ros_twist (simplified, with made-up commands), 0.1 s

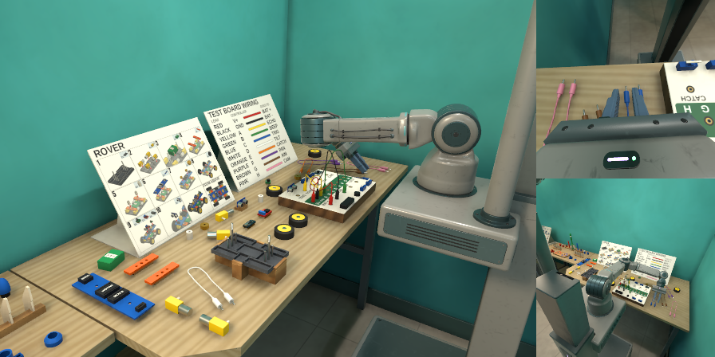R 382 -304 48, -73 -4 -68, -5 100 -1, 22. Base. Camera -73 1168 609, 47 -80 -38, -85 -52 2

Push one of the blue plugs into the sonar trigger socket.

twist: {linear: {x: -0.005, y: -0.003, z: -0.030}, angular: {x: 0.00, y: 0.00, z: 0.00}}
gripper: {position: 0.022}
cmd_vel: {linear: {x: 0.000, y: 0.000}, angular: {z: 0.00}}
